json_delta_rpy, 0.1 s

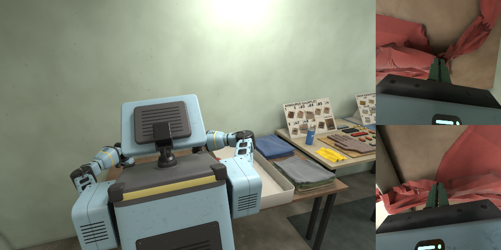R 523 -197 136, 3 1 -100, -17 99 0, 4. L 619 274 137, 5 -3 -100, 56 83 0, 4. Base. Camera -474 -6 906, 91 -13 -40, -19 -98 -9

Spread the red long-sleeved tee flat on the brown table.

{"right": {"position": {"x": 2.6, "y": 1.7, "z": 12.4}, "rotation": {"roll": 0.2, "pitch": -0.6, "yaw": -0.7}, "grip": 0.03}, "left": {"position": {"x": -2.5, "y": 1.8, "z": 13.3}, "rotation": {"roll": -0.1, "pitch": -0.2, "yaw": 1.9}, "grip": 0.01}}
